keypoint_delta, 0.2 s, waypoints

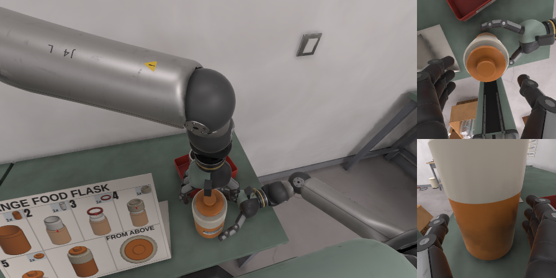R 24 589 210, -95 9 -29, -29 0 96, 121, tips 0 -71 145, 23 68 147, 0 68 147, -23 68 147. L 3 425 202, 0 100 0, 99 0 -10, 101, tips 0 60 145, 23 -57 147, 0 -58 147, -23 -59 146. Base. Camera 657, 0 73 68, 100 0 0

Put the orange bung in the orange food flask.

R535494511501499496498499505t500495500i500506500m500506500r500506500 L493472493520499497481499501t500511500i500490500m500490500r500492500 B500500500
